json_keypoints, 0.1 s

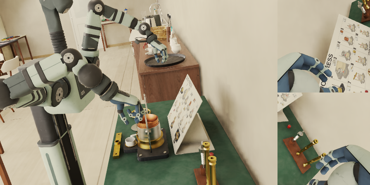R 454 -367 381, 0 0 -100, 91 43 0, 19, tips 13 23 104, 20 55 105, 5 55 105, -8 34 55. L 447 331 388, -3 1 -100, -91 40 3, 18, tips 13 -24 105, 20 -54 105, 5 -54 105, -9 -34 55. Base. Camera 708 -1109 759, -26 90 -34, 96 22 -15
{"right": {"points": [454.6, -367.1, 500.9, 436.7, -375.0, 380.9, 472.0, -358.4, 380.9], "thumb": [12.5, 23.4, 104.4], "index": [20.1, 55.1, 104.9], "middle": [5.0, 54.9, 104.9], "ring": [-8.2, 33.5, 55.3]}, "left": {"points": [450.7, 329.5, 507.7, 429.4, 338.3, 388.4, 464.2, 323.0, 387.2], "thumb": [12.6, -23.8, 104.6], "index": [20.1, -54.5, 105.0], "middle": [5.4, -54.5, 105.2], "ring": [-8.6, -34.0, 55.0]}, "base": [0.0, 0.0, 0.000]}

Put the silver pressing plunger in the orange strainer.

{"right": {"points": [455.2, -367.5, 500.6, 437.1, -375.4, 380.6, 472.7, -358.7, 380.5], "thumb": [12.5, 23.5, 104.4], "index": [20.2, 55.4, 105.0], "ring": [-8.2, 33.5, 55.4]}, "left": {"points": [450.6, 363.3, 505.9, 432.8, 371.2, 386.0, 467.5, 355.2, 385.8], "thumb": [12.6, -23.0, 104.7], "index": [20.2, -55.0, 105.0], "middle": [5.5, -55.0, 105.2], "ring": [-8.7, -34.0, 55.1]}}
